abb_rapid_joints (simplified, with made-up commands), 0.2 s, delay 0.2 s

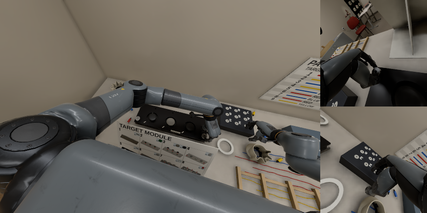R joints 37 104 -90 118 -2 -17 102, 451 -399 106, 0 1 -100, 100 2 0, 52, tips 17 12 124, 27 81 124, 6 81 125, -13 40 67. L joints 63 10 -79 79 97 -62 -67, 382 -177 62, 0 0 -100, 74 68 0, 14, tips 17 -24 123, 25 -65 125, 6 -45 64, -14 -43 56. Torso joints 745. Base. Head 17 57. Camera 117 20 686, 52 16 -84, 29 -96 0
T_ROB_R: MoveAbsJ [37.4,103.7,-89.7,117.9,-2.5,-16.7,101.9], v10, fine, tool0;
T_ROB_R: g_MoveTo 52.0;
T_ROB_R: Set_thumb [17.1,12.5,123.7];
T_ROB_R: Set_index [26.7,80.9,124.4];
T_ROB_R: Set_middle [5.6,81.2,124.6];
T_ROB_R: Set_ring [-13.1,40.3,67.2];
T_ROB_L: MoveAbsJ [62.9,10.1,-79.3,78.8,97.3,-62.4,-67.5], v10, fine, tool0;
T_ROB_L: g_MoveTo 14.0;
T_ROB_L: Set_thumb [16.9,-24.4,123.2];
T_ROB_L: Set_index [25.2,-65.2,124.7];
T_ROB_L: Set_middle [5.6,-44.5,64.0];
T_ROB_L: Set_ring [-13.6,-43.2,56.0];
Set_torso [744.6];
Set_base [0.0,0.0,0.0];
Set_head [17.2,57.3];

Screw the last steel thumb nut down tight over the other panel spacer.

T_ROB_R: MoveAbsJ [37.6,103.9,-89.7,118.1,-2.2,-16.7,101.6], v10, fine, tool0;
T_ROB_R: g_MoveTo 51.5;
T_ROB_R: Set_thumb [17.2,12.6,123.7];
T_ROB_R: Set_index [26.6,80.6,124.1];
T_ROB_R: Set_middle [5.6,81.3,124.6];
T_ROB_R: Set_ring [-13.1,40.3,67.5];
T_ROB_L: MoveAbsJ [66.0,3.7,-78.8,69.1,102.7,-72.9,-84.2], v200, fine, tool0;
T_ROB_L: g_MoveTo 0.0;
T_ROB_L: Set_thumb [20.1,-41.9,118.9];
T_ROB_L: Set_index [24.2,-47.6,118.6];
T_ROB_L: Set_middle [5.6,-44.6,63.9];
T_ROB_L: Set_ring [-13.5,-43.2,55.9];
Set_torso [743.7];
